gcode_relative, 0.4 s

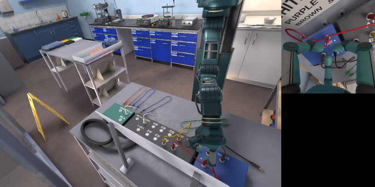R 695 196 951, 6 2 -100, -86 -51 -6, 24, tips 0 -20 136, 17 10 137, -18 10 136. Base. Camera 1043 224 1503, -59 -54 -60, -59 79 -12

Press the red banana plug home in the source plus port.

G91 G1 X3.0 Y4.5 Z-45.0 A0.2 B-0.1 C-0.3 S24.3
